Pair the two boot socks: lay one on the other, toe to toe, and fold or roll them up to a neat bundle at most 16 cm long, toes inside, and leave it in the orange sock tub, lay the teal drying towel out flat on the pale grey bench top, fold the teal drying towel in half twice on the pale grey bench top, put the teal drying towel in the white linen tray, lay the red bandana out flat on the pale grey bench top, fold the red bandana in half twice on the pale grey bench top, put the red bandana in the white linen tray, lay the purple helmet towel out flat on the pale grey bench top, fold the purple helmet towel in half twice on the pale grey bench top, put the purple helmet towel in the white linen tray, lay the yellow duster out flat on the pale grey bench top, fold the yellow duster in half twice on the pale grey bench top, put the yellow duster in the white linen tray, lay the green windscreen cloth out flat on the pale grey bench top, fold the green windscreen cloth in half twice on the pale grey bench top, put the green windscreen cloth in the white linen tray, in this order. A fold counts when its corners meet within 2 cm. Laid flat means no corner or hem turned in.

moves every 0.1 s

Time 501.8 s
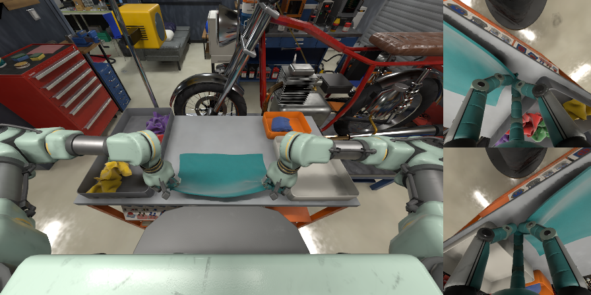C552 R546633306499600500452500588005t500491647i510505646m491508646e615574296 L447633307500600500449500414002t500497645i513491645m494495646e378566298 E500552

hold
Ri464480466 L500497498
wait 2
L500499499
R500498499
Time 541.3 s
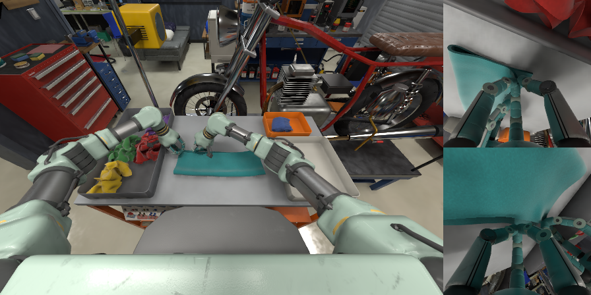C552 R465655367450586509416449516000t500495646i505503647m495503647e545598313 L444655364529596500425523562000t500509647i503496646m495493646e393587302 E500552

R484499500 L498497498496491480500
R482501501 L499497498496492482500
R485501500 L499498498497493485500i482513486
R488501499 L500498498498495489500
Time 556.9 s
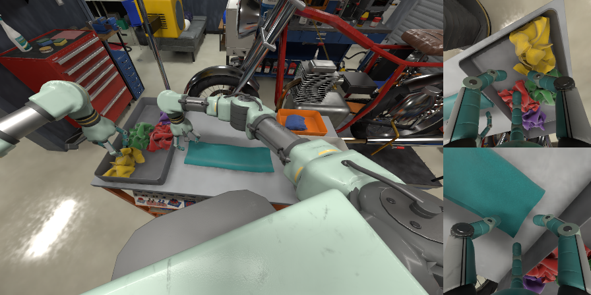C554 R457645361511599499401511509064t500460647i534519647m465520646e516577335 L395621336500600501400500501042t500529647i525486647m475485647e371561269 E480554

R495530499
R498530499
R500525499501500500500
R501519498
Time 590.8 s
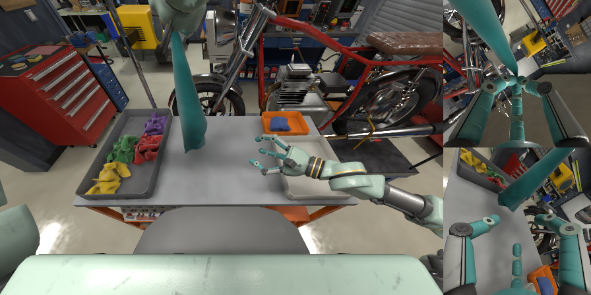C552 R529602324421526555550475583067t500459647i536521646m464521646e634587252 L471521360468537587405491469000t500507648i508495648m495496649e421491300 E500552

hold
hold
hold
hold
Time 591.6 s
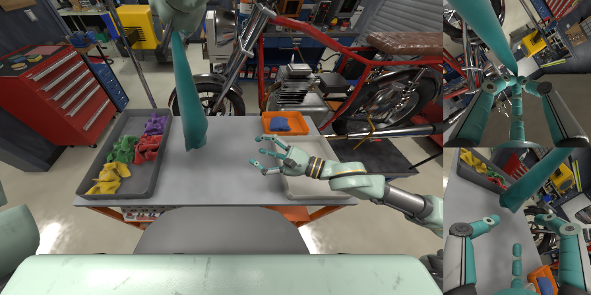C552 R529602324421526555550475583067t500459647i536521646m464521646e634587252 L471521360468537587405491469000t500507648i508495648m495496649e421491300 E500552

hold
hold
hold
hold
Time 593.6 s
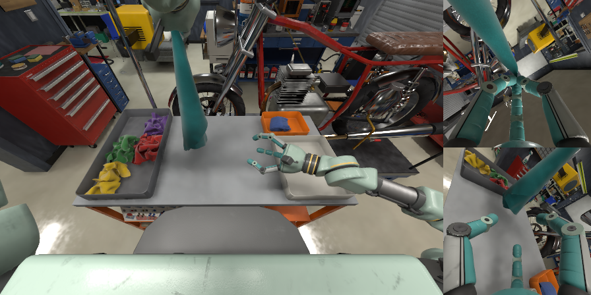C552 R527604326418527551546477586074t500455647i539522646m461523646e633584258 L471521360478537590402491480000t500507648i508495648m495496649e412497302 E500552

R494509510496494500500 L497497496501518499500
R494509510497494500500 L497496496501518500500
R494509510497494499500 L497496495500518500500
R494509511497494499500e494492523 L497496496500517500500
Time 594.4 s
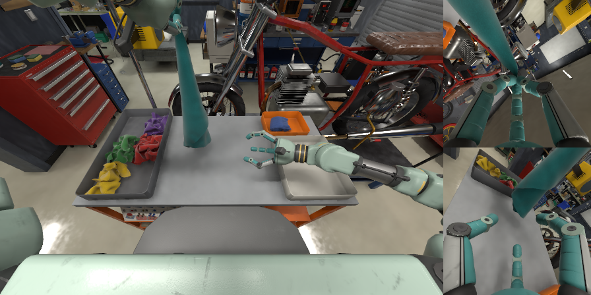C552 R525611333413531537534485593074t500455647i539522646m461523646e631580270 L472519358515538591402491519000t500506648i508495648m495496649e394517305 E500552

R493508510497494500500 L497496497501518499500
R493508510497494500500 L497496497501518499500
R493509510497494500500 L498496497500517500500
R493509510496494500500 L498496496500517500500
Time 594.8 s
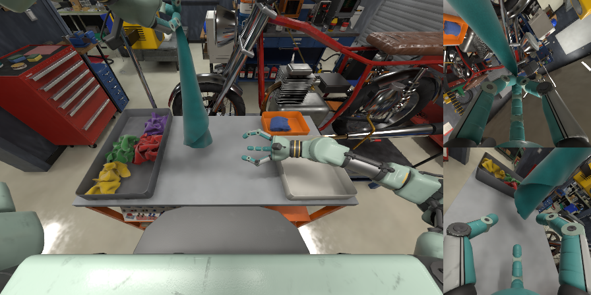C552 R523614337410532530528488595074t500455647i539522646m461523646e627585274 L472518357533537587408492538000t500506648i507495648m495496649e388526303 E500552

R494509511496494500500 L499496496500517500500
R494509511496494500500 L498496496500518500500
R495509511497494500500 L498496497501518500500
R495509510497494500500 L498497497501518500500
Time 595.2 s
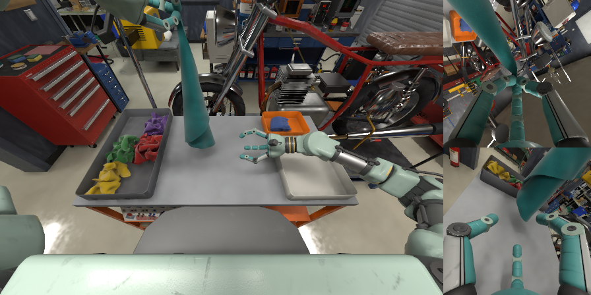C552 R521617340408533522521493597074t500455647i539522646m461523646e623589278 L472518356549538579417492555000t500506647i507495648m495496649e383533302 E500552

R494509510497494500500 L498496497501517500500
R495509510496494500500 L498496497500517500500
R495509510496494500500 L498495497500517499500e498519502
R495509510497494500500 L498496497500517499500
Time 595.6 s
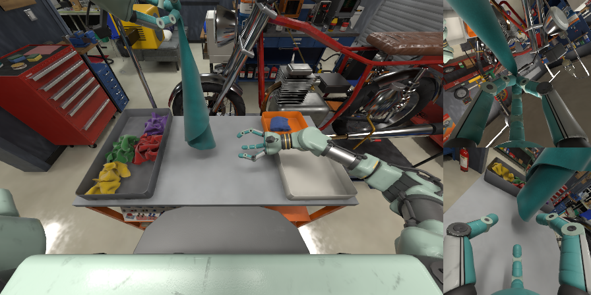C552 R519621344407534513513497599074t500455647i539522646m461523646e618592282 L472517355565537567431492572000t500506647i507495648m494496649e381538301 E500552

R495508508497496500500 L499497497500515499500
R496506506498497500500 L500497498501511500500
L500498498501507500500
hold
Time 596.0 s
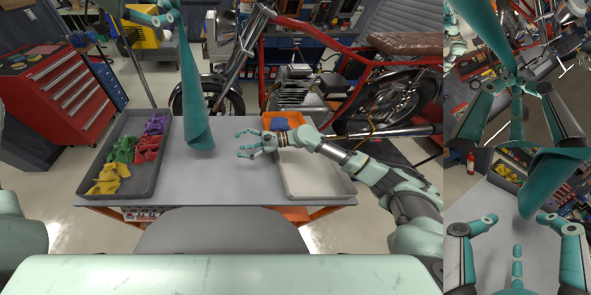C552 R518624347406534509509500600074t500455647i539522646m461523646e614594285 L472516355573537557441492580000t500505647i507495648m494496650e381542301 E500552

R500499499
L500498498500500500500
hold
hold
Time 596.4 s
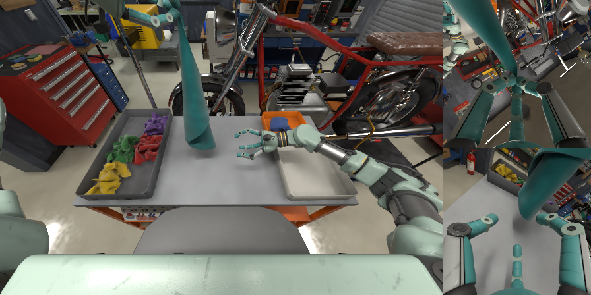C552 R518624347406534508509500600074t500455647i539522646m461523646e614594286 L472516355574537556443492581000t500505647i507495648m494496650e381543302 E500552

hold
hold
R501499499 L501499499
hold
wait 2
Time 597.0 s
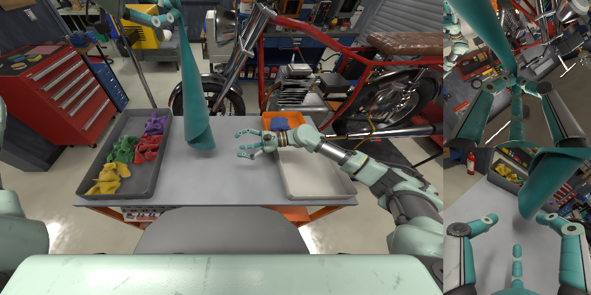C552 R518624347406534508509500600074t500455647i539522646m461523646e614594286 L472516355574537556443492581000t500505647i507495648m494496650e381543302 E500552

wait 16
R501495499500499500500 L501498497501502502500
R503491498 L501498497502505504500
R504486499500498501500 L501498497503509507500
R505483499500498501500 L501499497504512509500
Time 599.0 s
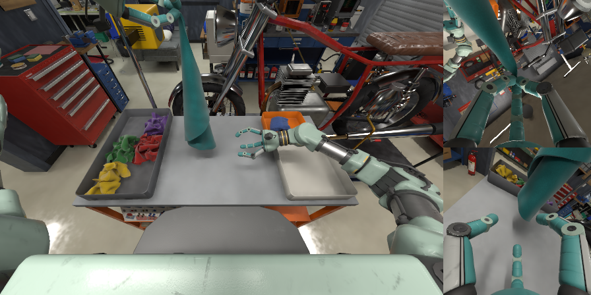C552 R519622347406534508508500600074t500455647i539522646m461523646e615593286 L472516355575539553446488584000t500505647i507494648m494496650e382542302 E500552

R505481499500497501500 L501499496504513510500
R505479499500497501500 L501499496504514510500
R505478499500497501500 L501498496504514510500
R506478499500497502500 L501498496505514511500
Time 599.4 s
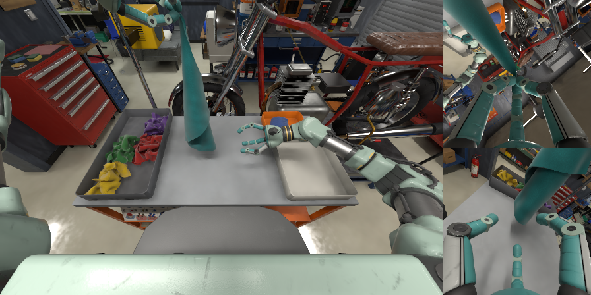C552 R520616347406533505505500600074t500455647i539522646m461523646e616590287 L473517353578545544462479590000t500505647i507494648m494496650e384541304 E500552

R506478499e502489505 L501498496505514511500
R506478500500498501500e502488506 L502499495505514511500
R505478500500498501500 L502499496504514510500
R504479499500497501500 L501499496504514510500
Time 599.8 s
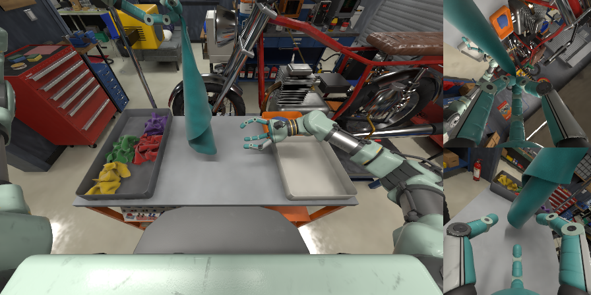C552 R522609347405532502502501600074t500455647i539522646m461523646e617587287 L473517352578552534479471593000t500505647i507494648m494496650e387538306 E500552

R504479499500497502500 L501498496505513510500
R504479499500497502500e497500503 L501499496505513511500
R505479499500497502500e497500503 L502499496505514511500
R505479499e497499504 L502498496505514511500
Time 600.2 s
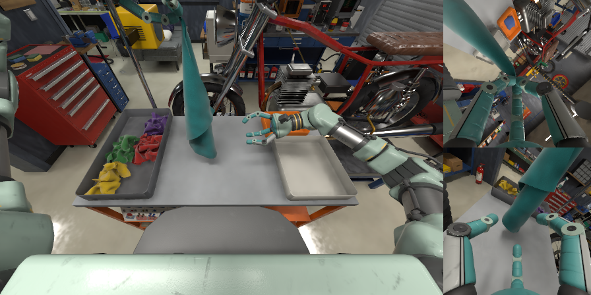C552 R524603347405530499499501600074t500455647i539522646m461523646e617585288 L473517351576560525497464593000t500505647i507494648m494496650e391534308 E500552

R505479499500497501500 L502499496504514511500
R505479499e498497505 L502498496505514511500
R505479499500497501500e496500505 L501499496504514511500
R504479498 L501498496505514510500
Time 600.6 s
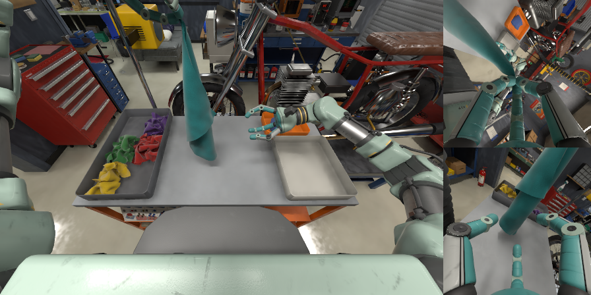C552 R526596347404529497497501600074t500455647i539522646m461523646e617584289 L474517350571568516517461590000t500505647i507494648m494496650e396529310 E500552

R504479498500497502500 L501498495504513510500
R504479498 L501498495505513510500
R505479498501497502500e496498506 L501499495505514511500
R504479498e495501506 L502499496505514511500
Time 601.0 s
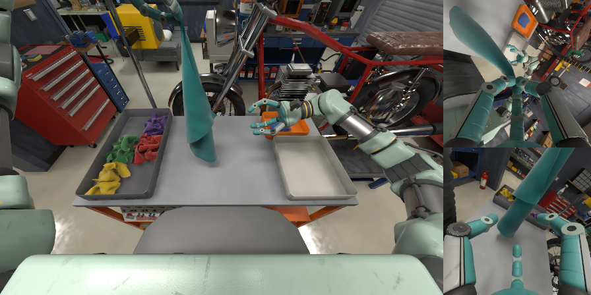C552 R527591347404527494494501600074t500455647i539522646m461523646e617583289 L474518349566574510533459585000t500505647i507494648m494496650e400525311 E500552

R503482499500497501500e494502506 L501499496504512509500
R502487499 L501498497503509507500t500480487
R501491499
hold
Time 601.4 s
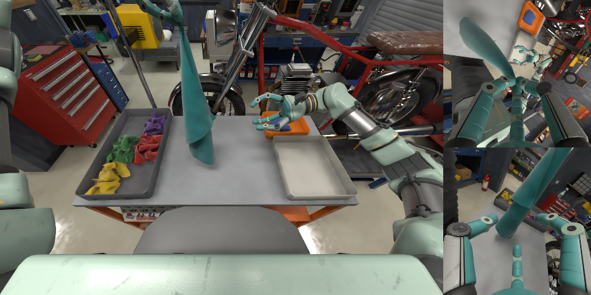C552 R528585347404526491491500600074t500455647i539522646m461523646e616582290 L474518348559581505548460578000t500504647i506494648m494496650e404520311 E500552

hold
L499499498
Lt500483489i477516481
hold
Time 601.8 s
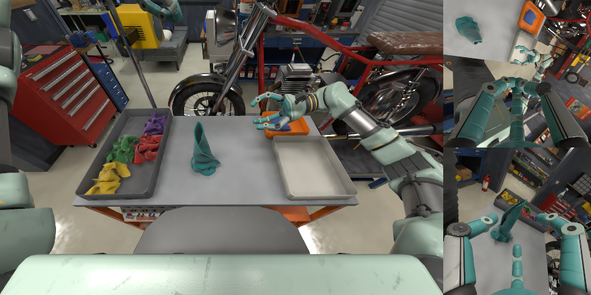C552 R528585347404526491491500600074t500455647i539522646m461523646e617582291 L474518348559581505549460578000t500502645i504495647m495497649e404520311 E500552

hold
Lt500492496i489509492m514508489
hold
hold
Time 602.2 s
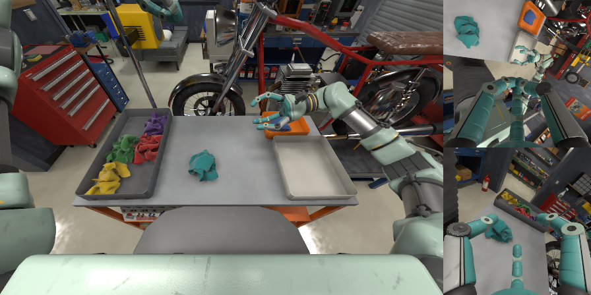C552 R528585347404526491491500600074t500455647i539522646m461523646e616582291 L474518348559581505549460578000t500502646i504495647m494497649e404520311 E500552

Lt500489493i485512488m519511486
Lt500488493i483512487m520512485
Lt500487492i482513486m521512484
Lt500486491i481514484m523513482
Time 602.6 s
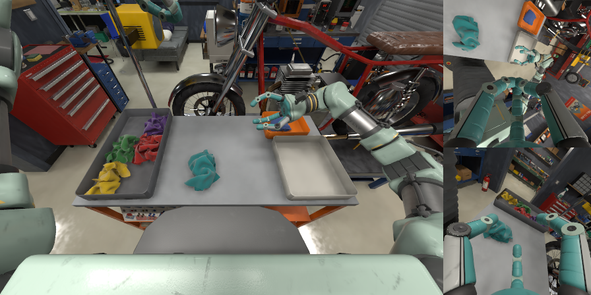C552 R528585347404526491491500600074t500455647i539522646m461523646e616582291 L474518348559581505549460578000t500502645i504495647m494497648e404520311 E500552

hold
Lt500485491i480515484m524514481
Lt500484490i479515483m525514480
hold
Lt500485491i480515484m524514481
hold
hold
hold
Lt500486491i481515484
Lm523513481
Li480515484m524514481
Lt500485490i480515483
Li479515482m525514480
Lt500484490i479516482
Li478516481m526515478
Lm526515479
Li478516482
Li479516482
Lm525515479
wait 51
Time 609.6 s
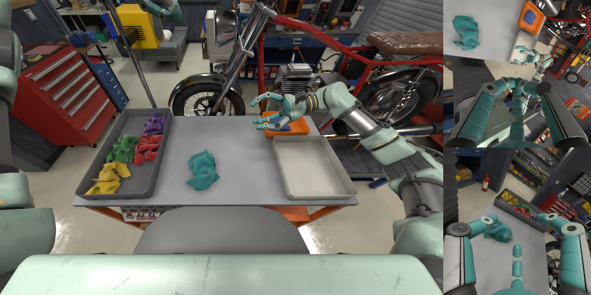C552 R528585347404526491491500600074t500455647i539522646m461523646e616582291 L474518348559581505549460578000t500502645i504494646m494497648e404520311 E500552

R499502496503499498500t500502500i498499500m502499500 L498506496498496501500
R498505493506497496500t500511500i491495500m509495500 L496514495496492501500t500491493i485512487m519511485
R496509488510494492500t500512500i490494500m510494500 L494526493493486503500t500508499i502502496m501500494
R495512485513492489500t500507500i494496500m506496500 L492534492491482503500t500523502i518493500m485491499
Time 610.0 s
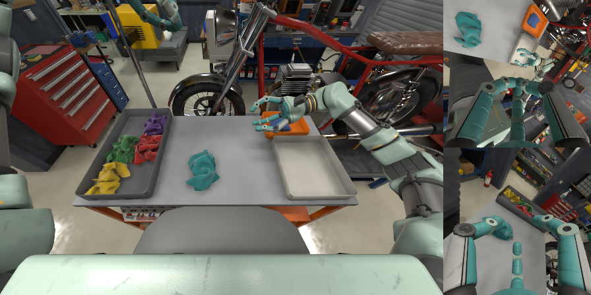C552 R528587345406532490487494599056t500465647i531518646m469518646e616582291 L473523347556582507541465584000t500505644i505495645m493497646e401522311 E500552

R494514484516491487500t500508498i489494497m511494497 L491540491489479504500t500521502i520491501m482489500
R494516484516491487500t500503500i498499500m502499500 L491542490489478504500t500518502
R493516483516491487500t500508498i490495498m509495498 L491544489488477504500
R493516483516491487500t500518494i479488491m521488491 L492545489488477505500
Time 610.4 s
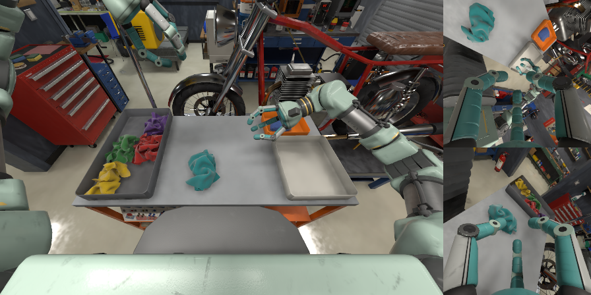C552 R526593341412545488477481596044t500470646i526515646m474515645e617581291 L471535345551585509523476594037t500526646i523487646m477487647e395528309 E500552

R493516484516491487500t500498501i501501501m499501501 L492546488488478505500
R493517485516491487500m493504503 L493547488489478505500t500501500
R492517486516491487500 L493548488489478504500
R491517486516491487500 L494548489489478504500
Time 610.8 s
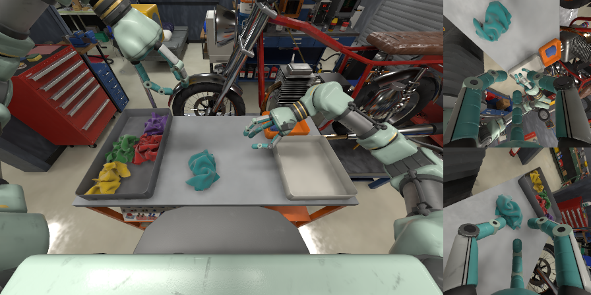C552 R524600336422561489462468587045t500469647i526515646m474515646e616580292 L469553342543590510496491599040t500528646i524486647m476486647e389533306 E500552

R491516487516491487500 L493549489488478504500
R491516488516491487500 L493549489489478505500
R492516490516491487500i501500500 L493550490489477505500
R492517491516491487500 L493550490489477505500
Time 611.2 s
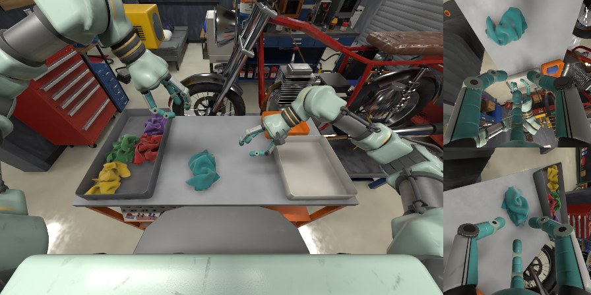C552 R522605333431572493450460577047t500468647i527516646m473516646e615580294 L467567339537592509474501597040t500528646i524486647m476486647e385538305 E500552

R492518493516490487500 L494551490489477504500
R491518494515489488500 L494551489489478504500
R491517495513487489500 L495552488491477505500
R491517495511486490500 L495553488493477506500
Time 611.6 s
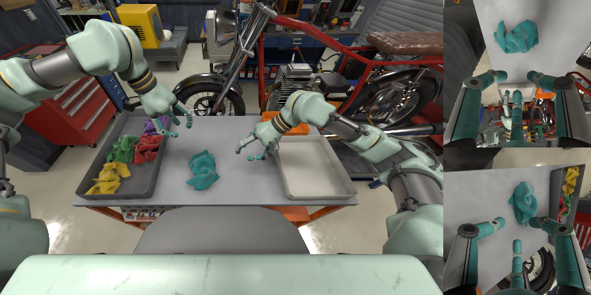C552 R519612331444583499434456561047t500468647i527516646m473516646e611581297 L464587336529595506447511584040t500528646i524486647m476486647e384544304 E500552

R491518495509484491500 L495555488494476507500
R491519495508483491500 L495556489495476507500
R491519496508483491500 L495556489495476507500
R491519496508483491500 L496557488495476507500
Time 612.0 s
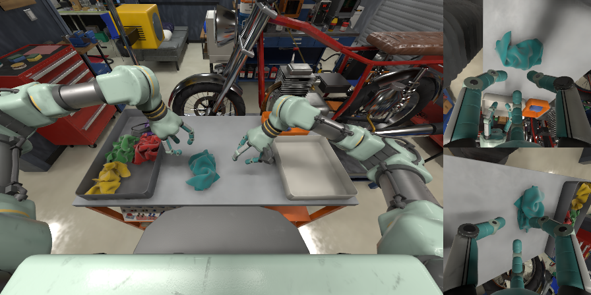C552 R517619330453588497420459543047t500468647i527516646m473516646e606582301 L462605333520598507426510566040t500528646i524486647m476486647e384550305 E500552

R490519497508483491500 L497559487495476507500
R489519497508483491500 L497561487495476507500
R489519497509483491500 L497563488495476507500
R489520497509483491500 L497563488495476507500
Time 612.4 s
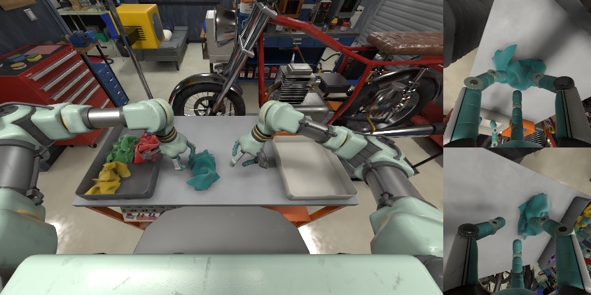C552 R514625330461592497411463526047t500468647i527516646m473516646e600584305 L461623330512599505412508546040t500528646i524486647m476486647e387559307 E500552

R490520497508483491500 L497564488495476507500
R490520497508484491500e477512508 L497562488496477507500
R491516497507486493500 L498553490496480506500
R493513497505490495500 L498541491497485505500e511528500
